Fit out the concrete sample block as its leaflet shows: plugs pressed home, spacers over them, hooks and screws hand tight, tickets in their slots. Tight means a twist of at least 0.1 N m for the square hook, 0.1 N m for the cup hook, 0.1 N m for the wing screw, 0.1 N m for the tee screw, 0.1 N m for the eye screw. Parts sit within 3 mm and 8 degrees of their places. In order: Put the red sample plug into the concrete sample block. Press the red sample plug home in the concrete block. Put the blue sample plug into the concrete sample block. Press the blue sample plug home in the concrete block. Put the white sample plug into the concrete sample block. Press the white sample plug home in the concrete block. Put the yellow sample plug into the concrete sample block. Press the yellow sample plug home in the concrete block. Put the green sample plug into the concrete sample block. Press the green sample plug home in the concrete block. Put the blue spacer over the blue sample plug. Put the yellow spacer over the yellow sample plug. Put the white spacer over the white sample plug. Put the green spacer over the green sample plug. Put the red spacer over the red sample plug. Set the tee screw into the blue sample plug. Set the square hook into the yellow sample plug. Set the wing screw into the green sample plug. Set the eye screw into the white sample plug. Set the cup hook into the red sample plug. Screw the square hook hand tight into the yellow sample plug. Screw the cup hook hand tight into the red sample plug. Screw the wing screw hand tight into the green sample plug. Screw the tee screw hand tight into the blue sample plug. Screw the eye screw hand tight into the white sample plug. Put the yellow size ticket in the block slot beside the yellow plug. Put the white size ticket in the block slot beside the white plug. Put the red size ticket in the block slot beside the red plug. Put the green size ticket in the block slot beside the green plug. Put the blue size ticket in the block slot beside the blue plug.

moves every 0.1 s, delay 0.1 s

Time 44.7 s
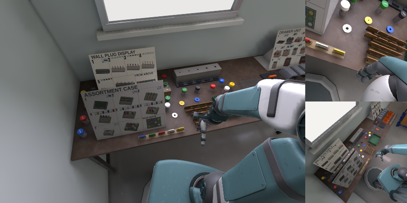C555 R555656310487582444518557580096t515488623i521606624m504606625e547528261

hold
R501493505
R501484512
R492479516500495500500
R477478517500489500500
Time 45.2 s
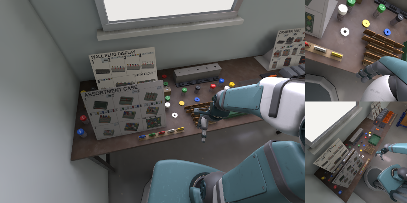C555 R554650315489582444516557581096t515488623i521606624m504606625e547528259

R463483512500484500500
R453492505500480500500
R456497500500482500500
R467499499500487500500
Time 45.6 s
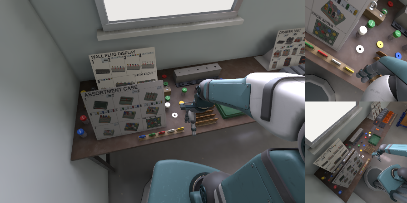C555 R537645318504582443494557582096t515488623i521606624m504606625e545528258

R480500498500493500500
hold
hold
R500500500500500500500
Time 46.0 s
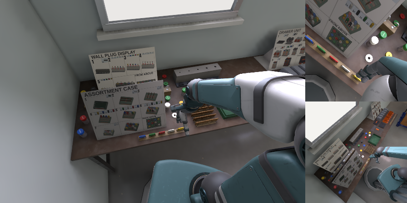C555 R532645318508582444489557581096t515488623i521606624m504606625e544528258

hold
B500500505
B500500518
R499500500 B500500536
B500500551
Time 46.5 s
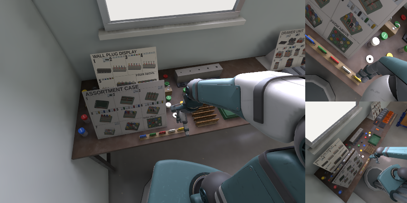C555 R532645318508582443489557581096t515488623i521606624m504606625e544528258

B500500561
B500500566
R500500500500499500500 B500500564
B500500556
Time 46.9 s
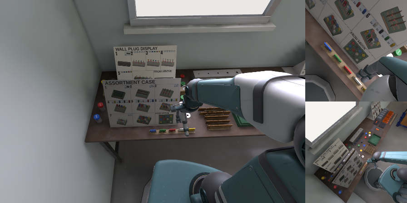C555 R532645318508582443489557581096t515488623i521606624m504606625e544528258

B500500544
B500500529
B501500513
R501500500500501500500 B506500510
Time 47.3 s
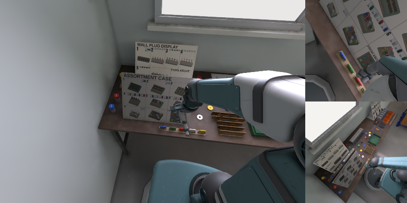C555 R532645318508582444488557581096t515488623i521606624m504606625e544528258

B516500521
B527501538
B536502552
R499500501 B542502561
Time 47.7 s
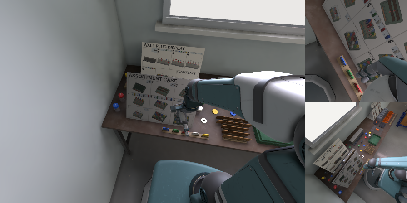C555 R532645318508582444489557581096t515488623i521606624m504606625e544528260

B547503567
B549503571
B548503569
B544503563
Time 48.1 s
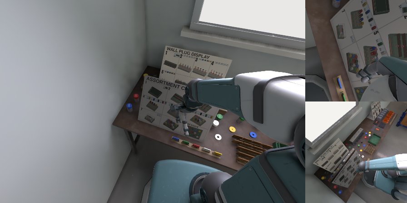C555 R532645318508582443489557581096t515488623i521606624m504606625e544528260

B538502554
R500500499 B530501541
B520501528
B509501514
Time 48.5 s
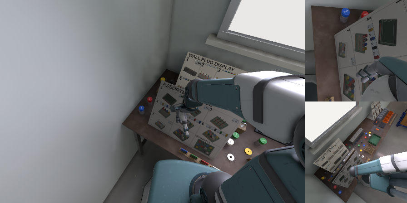C555 R532645318508582443489557581096t515488623i521606624m504606625e544528258

hold
R501499498
R501500500
hold
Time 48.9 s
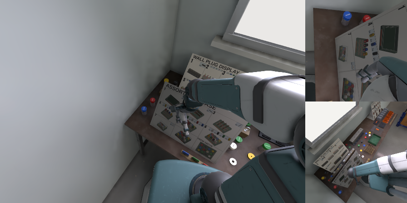C555 R532645318508582444489557581096t515488623i521606624m504606625e544528258

hold
hold
B500500500
Ri498500500m500487500
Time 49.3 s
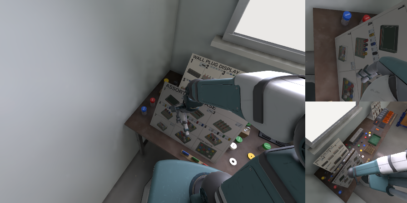C555 R532645318508582443489557581096t515488623i521606624m504606625e544528258

Ri496500500m500461491
Ri495500500m501444468
Rm502456454
Ri498500500m502479461
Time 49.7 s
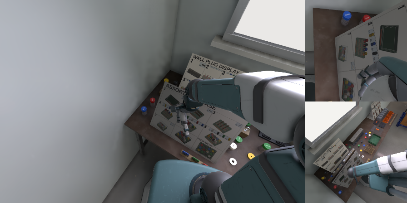C555 R532645318508582443489557581074t515488623i516604624m505549594e544528258

hold
hold
hold
R499491506t500509501i500491501
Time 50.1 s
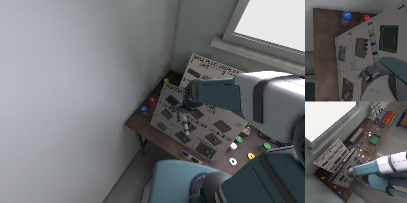C555 R532645318508582443489557581072t515488623i515606624m506543575e544528258

R498480513501500500500t500511501i500489501
R497469519502500500500t500514501i500486501
R495462524503500500500t500512500i500487500
R494459528503500501500t500513500i500487500
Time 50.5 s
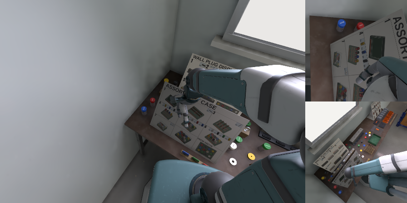C555 R531633326507584446489554583048t515503625i516589625m506543574e545528255

R494459530503500500500t500513500i500488500
R494461534504499501500t500512500i500488500
R494465538504499501500t500510500i500489500
R494473544504500501500t500509500i500495500
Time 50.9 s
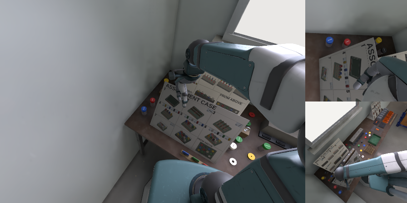C555 R528616341507587451487549586025t515518624i516573625m506543574e544528259

R494481548505500501500t500499500i500499500
R492489548505500501500t501508498i501489498m500500499
R491496548506500501500t500503500i500498500m499500500
R491505547506500501500t501512498i501490498m500500499
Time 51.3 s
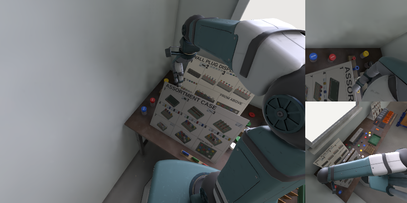C555 R525610362506590457487543589015t516525624i516566625m506543574e542530274

R491512546506500501500t499500501i499504501m500500501
R492521544506499501500
R492529540506499501500
R493536535505500501500t500498500
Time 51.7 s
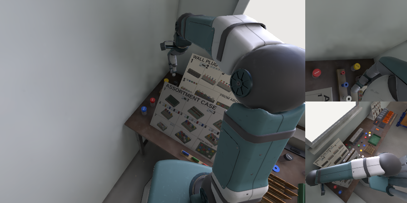C555 R522618382505593464486536592016t515525625i515569625m506543575e539536289

R495541529504500501500
R498546524504500501500
R500548521
R499550519503500500500
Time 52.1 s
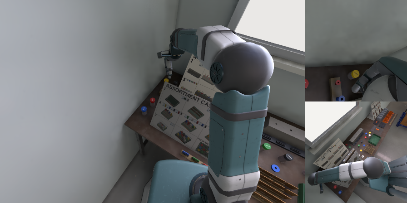C555 R520637393505595468486532594017t515525624i515569626m506543575e538545302

R498551519503500500500
R498551519503500500500
R499551518503500501500
R498547513503500501500
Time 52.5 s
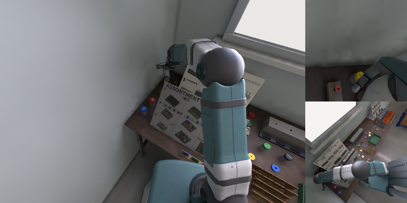C555 R520659402505596471486529595017t515524624i515569626m506543575e536556314

R497542508
R498531504
R500522501
R500511500
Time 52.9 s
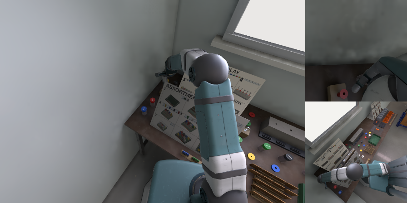C555 R519673404504596472486528595017t515525624i515569626m506543575e535563320

R500504499
hold
hold
R498505503
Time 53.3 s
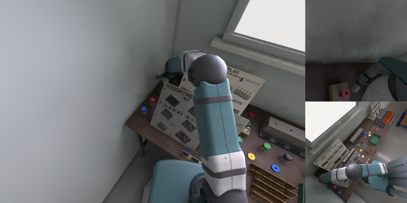C555 R519674404504596473485528595017t515525624i515569626m506543575e535564321

R496512506
R495516505
R496516503
R499514501
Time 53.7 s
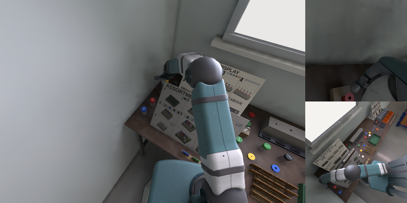C555 R517680406504596472485528595017t515525624i515569626m506543575e534569324

R500511501
R500507500
hold
hold
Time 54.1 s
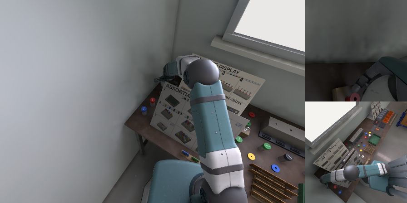C555 R517683406504596473485528595017t515525624i515569626m506543575e534571325

hold
Rt500505500i500495500
hold
R501500500t500505500i500494500
Rt500504500i500494500
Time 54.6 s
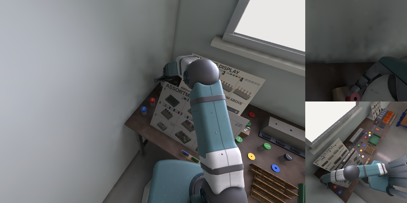C555 R517683406504596473485528595010t515529624i515565626m506543575e534571325

Rt500504500i500494500
Rt500504500i501494500
Rt500504500i501494500
Rt499500500i500498500
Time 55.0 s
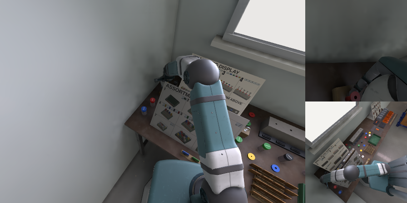C555 R517683406504596473485528595003t515533625i516559626m506543575e534571325

R500500500t500503499i501495498m500500499
Rt500506498i501492497m500500497
Rt501507498
Rt501507498i501493498m500500497
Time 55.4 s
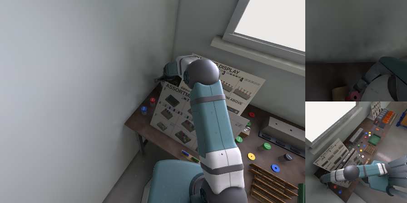C555 R517683406504596473485527595001t515534624i516557626m506543572e534571325

Rm500500497
Rm500500497
Rt501505499m500500497
hold
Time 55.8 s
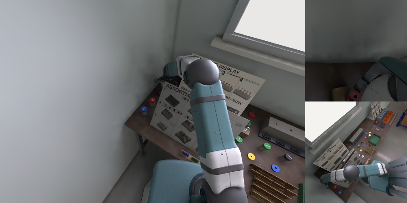C555 R517683406504596473485527595000t515535624i516558626m506544568e534571325

Rt501504499m500500497
hold
R500498500
R500495500500499500500m500501498
R501491499
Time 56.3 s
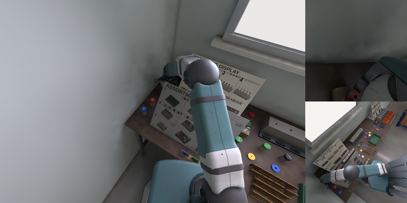C555 R517683407504596473485527595000t516535624i516557626m506544566e534570325

R501488498500500500500
R501485499
R501482499
R501482499
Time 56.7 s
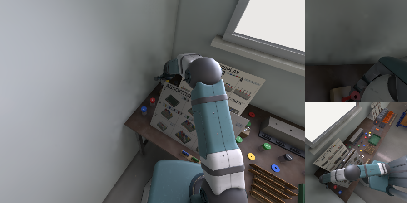C555 R517677406504596473485527595000t516535624i516556625m506545565e534566322

R500485499
R500492500
R500498500
hold
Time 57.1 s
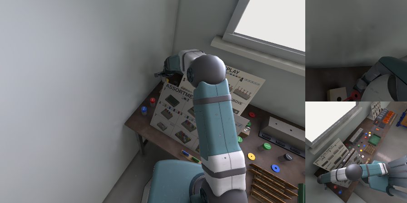C555 R517672406504596473485527595000t516535624i516555625m506545565e534564321

hold
R499488500
R501475501
R509465498500502500500
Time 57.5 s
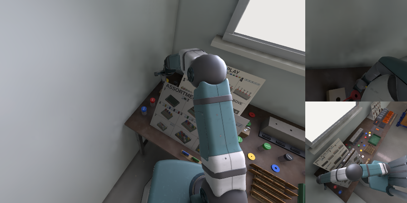C555 R517667406504596473485527595000t516535624i516555625m506545565e535562319

R520462493501504500500
R533472487501506500500
R543485481501508500500
R547494479502509500500
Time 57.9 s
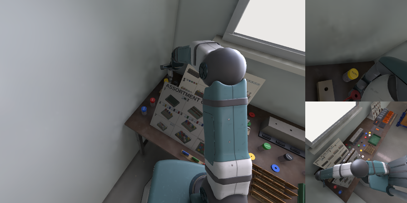C555 R530655401501597475493525597000t516535624i516555625m506545565e541552311

R548497477502510500500
R550498475502510500500
R552499475502510500500
R553500475502511500500
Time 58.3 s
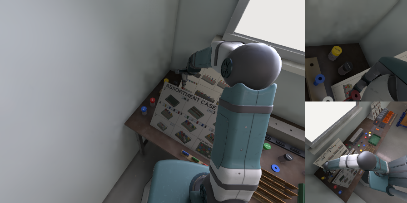C555 R551654390497598479508521597000t516535624i516555625m506545565e549544302

R553501476502511500500
R553500476502512500500
R553499476502512499500
R553498476502512499500
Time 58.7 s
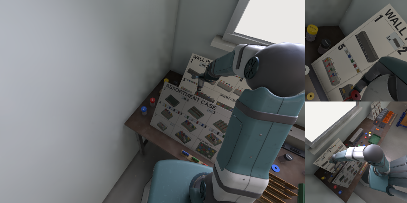C555 R572654380494598483526518595000t516535624i516555625m506545565e556540295

R552498477502512499500
R553499478502512499500
R553499478502512499500t501505499
R553497477502512499500
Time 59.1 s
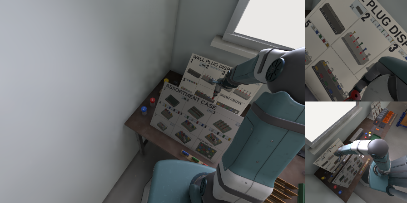C555 R594654370492599488543514589000t516535624i516555625m506545565e562538290

R551497476502512499500
R550499476502512499500
R550500476502512499500
R551501475502512499500
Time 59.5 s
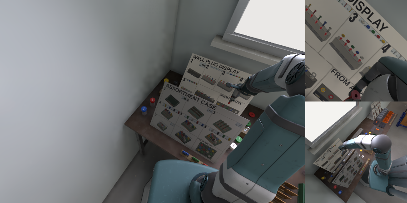C555 R615653361491599493559511580000t516536624i516555625m506545565e568538286

R552501474502512498500
R552502474502512498500
R551502474502512498500
R549501474502511498500
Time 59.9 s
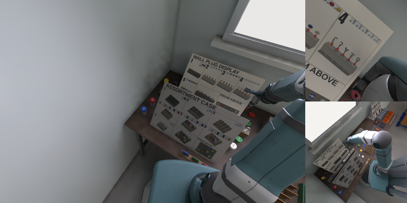C555 R636654350492600497573507568000t516536624i516555625m506545565e576540283

R548499474502511498500
R549499474502511498500
R550500475501510498500
R551501475501510498500
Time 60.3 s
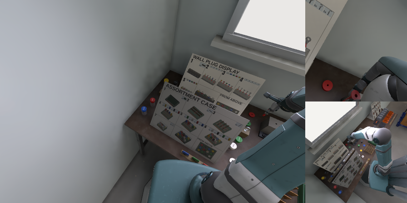C555 R656653340494600501583504555000t516536624i516555625m506545565e584542280

R551502475502510498500
R551501476502509497500
R551501476501509497500
R546504478501508498500
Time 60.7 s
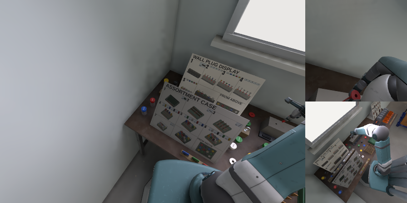C555 R678654330498600504590501543000t516536624i516555625m506545565e594548278

R538509481501506498500
R522514488501504498500
R507516495
R500510498
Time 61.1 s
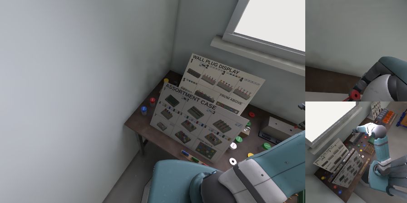C555 R689659325499600505593499537000t516536624i516555625m506545565e600553278

R500504499
hold
hold
R498504499
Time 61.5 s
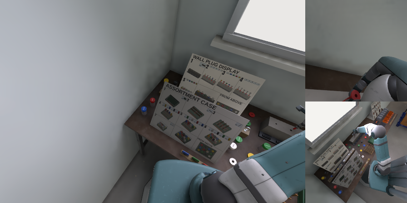C555 R689660324500600505593498537000t516536624i516555625m506545565e601554278

R496509499500500499500
R497510499
R498509500
R499510500500500500500
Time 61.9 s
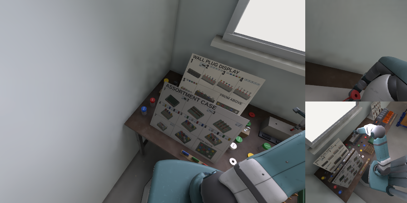C555 R688664324501600505593497537000t516536624i516555625m506545565e602555278

R499512500
R500513500
R501512501
R501507501
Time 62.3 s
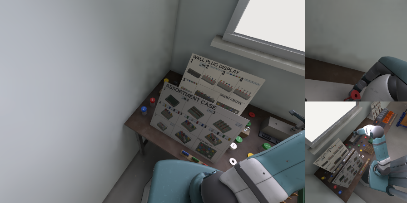C555 R688670324500600505593498537000t516536624i516555625m506545565e604558280

R501502500
hold
hold
Rt501504499i500496499
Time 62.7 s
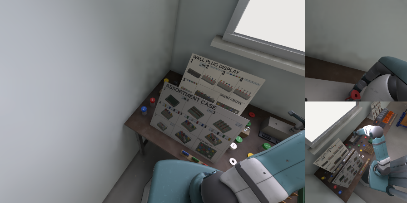C555 R688670324501600506593497537000t516536624i516555625m506545565e604558280

R499500500t500501500i500499500
Rt500499500i500501500
Rt500497500i500503500
Rt500495500i500505500
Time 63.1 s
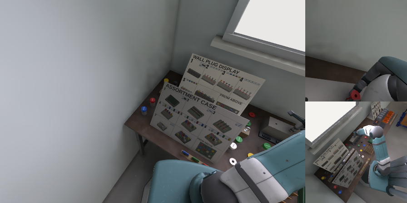C555 R688670324501600506593497537002t516534624i516557626m506545565e604558280

Rt499489500i499513500m500500502
Rt499492500i499511500m500497505
Ri499507500m500498505
Rm500500503
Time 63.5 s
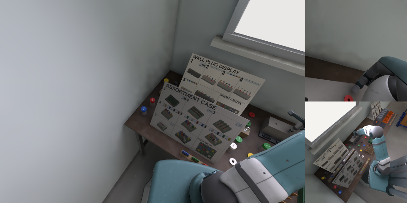C555 R688670324501600506593497537016t515525624i515569626m506542569e604558280

Rm500500502
R500498500m500500502
R500490500m500500502
R500483500500500499500m500500502
R504484502501498494500m500500502
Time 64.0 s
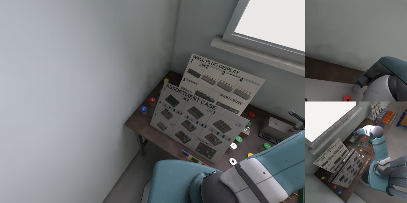C555 R688667324501600506593497537017t515524624i515570626m507543572e603556279

R509490505501496490500
R510500506501495490500m500501502
R506509505501497492500
R503513502
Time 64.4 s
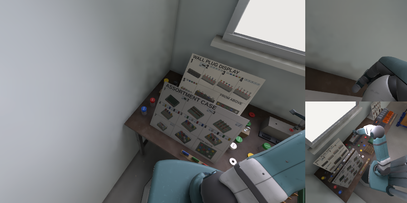C555 R692665326513599507590485542017t515524624i515570626m507543574e603557280

R501513500500499498500
R500511499
R500509499500500500500
hold
